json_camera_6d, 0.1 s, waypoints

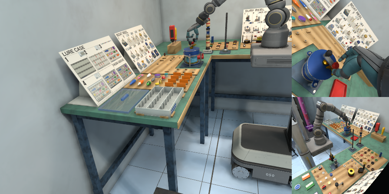R 309 -376 1367, 12 90 42, -93 -5 37, 18, tips 13 18 104, 12 61 105, 5 37 62. Base. Camera 1223, -11 -90 -42
{"arm": {"position": [0.309, -0.376, 1.367], "rotation": [-0.350, 0.431, -0.832, -0.929, -0.046, 0.367], "gripper": 0.018, "thumb": [0.013, 0.018, 0.104], "index": [0.012, 0.061, 0.105], "middle": [0.005, 0.037, 0.062]}, "base": [0.000, 0.000, 0.000]}

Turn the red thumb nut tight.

{"arm": {"position": [0.308, -0.388, 1.363], "rotation": [-0.352, 0.433, -0.830, -0.928, -0.048, 0.369], "gripper": 0.019, "thumb": [0.013, 0.018, 0.104], "index": [0.012, 0.061, 0.105], "middle": [0.005, 0.037, 0.062]}, "base": [0.000, 0.000, 0.000]}
